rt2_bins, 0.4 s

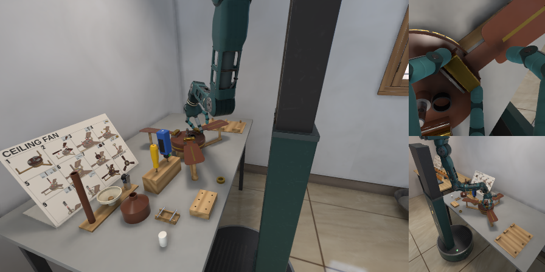R 323 -322 858, -19 -29 -94, -98 4 18, 70, tips 0 -45 153, 43 25 153, -31 18 154. Base. Camera -65 596 1249, 34 -85 -41, -93 -36 -3

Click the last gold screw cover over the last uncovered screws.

0 128 128 130 128 128 128 159 128 132 127 128 128 128 128 128 128 128 128 128
